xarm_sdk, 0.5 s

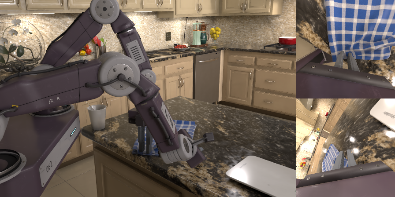R 547 182 41, 35 84 -41, 54 -54 -65, 14. L 367 228 17, -2 -4 -100, 91 -41 0, 16. Camera 410 -694 480, -3 96 -28, 100 2 -3
right.set_servo_cartesian([546.7, 181.7, 41.3, -122.3, -40.0, -0.8])
right.set_gripper_position(108)
left.set_servo_cartesian([367.5, 228.0, 16.7, -179.8, 2.8, 65.7])
left.set_gripper_position(124)

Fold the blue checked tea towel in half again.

right.set_servo_cartesian([547.0, 181.9, 41.0, -122.3, -39.9, -0.8])
left.set_servo_cartesian([379.1, 233.2, 56.4, -181.0, 3.0, 53.0])
left.set_gripper_position(313)
